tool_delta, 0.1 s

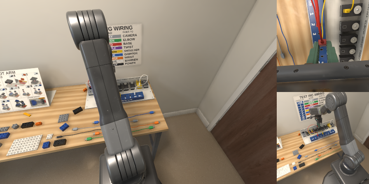R -203 552 684, -4 100 0, -20 0 98, 16. Base. Head -12 44. Camera 755, 0 70 72, 100 0 0

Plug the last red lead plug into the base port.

R545538498500530501484 B500500500 E500499
